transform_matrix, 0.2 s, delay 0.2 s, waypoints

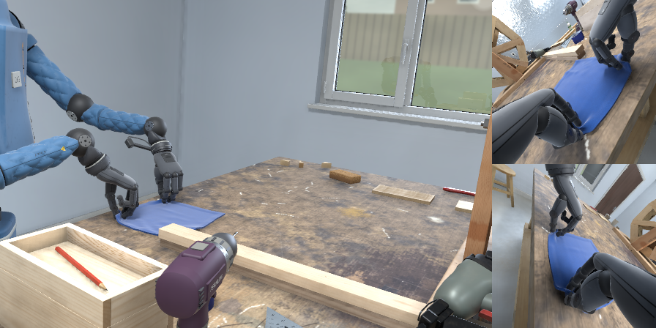R 397 -163 19, 1 0 -100, 100 8 1, 3, tips 16 33 125, 24 53 125, 6 53 126, -13 40 67. L 524 -34 18, 0 -1 -100, -40 92 -1, 3, tips 17 -35 125, 24 -55 125, 6 -54 125, -13 -40 67. Camera 386 -1413 453, 26 94 -22, 97 -25 7
right matrix: -0.077 0.997 0.005 0.397 0.997 0.077 0.003 -0.163 0.003 0.005 -1.000 0.019; gripper: 0.003; thumb: 0.016 0.033 0.125; index: 0.024 0.053 0.125; middle: 0.006 0.053 0.126; ring: -0.013 0.040 0.067
left matrix: -0.916 -0.402 0.003 0.524 -0.402 0.916 -0.005 -0.034 0.000 -0.006 -1.000 0.018; gripper: 0.003; thumb: 0.017 -0.035 0.125; index: 0.024 -0.055 0.125; middle: 0.006 -0.054 0.125; ring: -0.013 -0.040 0.067

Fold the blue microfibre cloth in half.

right matrix: -0.085 0.996 -0.001 0.394 0.996 0.085 -0.001 -0.162 -0.001 -0.001 -1.000 0.017; gripper: 0.000; thumb: 0.020 0.067 0.111; index: 0.023 0.036 0.118; middle: 0.006 0.040 0.117; ring: -0.013 0.040 0.064
left matrix: -0.915 -0.403 0.000 0.522 -0.403 0.915 0.001 -0.031 0.000 0.001 -1.000 0.017; gripper: 0.000; thumb: 0.017 -0.042 0.123; index: 0.023 -0.048 0.124; middle: 0.006 -0.050 0.125; ring: -0.013 -0.039 0.067
